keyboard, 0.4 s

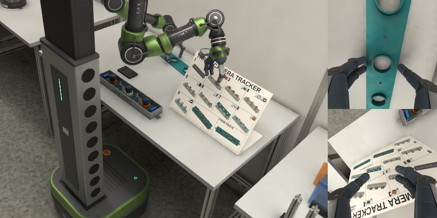R 275 850 1268, 0 100 0, -37 0 93, 57, tips 0 -38 145, 12 37 147, -12 36 146. L 144 1097 1812, 0 100 0, 82 0 58, 68, tips 0 43 146, 12 -42 147, -12 -42 147. Base. Camera 1123, 5 63 77, 100 -8 0

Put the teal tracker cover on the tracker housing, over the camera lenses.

L> f5
